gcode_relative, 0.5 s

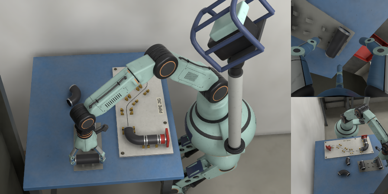R 508 247 931, -1 0 -100, 0 100 0, 111, tips 0 -64 147, 55 32 146, -55 32 146. Camera 436 1238 2453, -10 -64 -76, -99 11 4

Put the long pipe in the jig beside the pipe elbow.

G91 G1 X1.2 Y1.0 Z-12.2 A0.0 B0.0 C0.0 S87.2
M100 (thumb) 0.0 15.2 0.2
M100 (index) -11.2 -6.3 0.3
M100 (middle) 11.7 -6.6 0.3
